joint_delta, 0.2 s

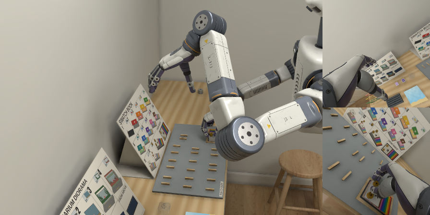R joints -10 62 -20 103 38 -35 25, 440 -396 50, -1 0 -100, 99 13 -1, 21, tips 15 29 124, 24 65 125, 6 65 126, -10 40 66, -22 39 59. L joints 81 45 -36 111 65 -115 46, 519 247 549, 0 0 -100, -100 0 0, 96, tips 15 12 123, 21 -106 124, 4 -106 125, -13 -107 122, -28 -104 102. Torso joints 832. Base. Camera 329 1364 1015, 18 -89 -42, -98 -19 -2

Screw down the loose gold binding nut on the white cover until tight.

R594579365453759606220501t500500500m501499500r500500500l500500500 L501500500500500499500500 B500500500
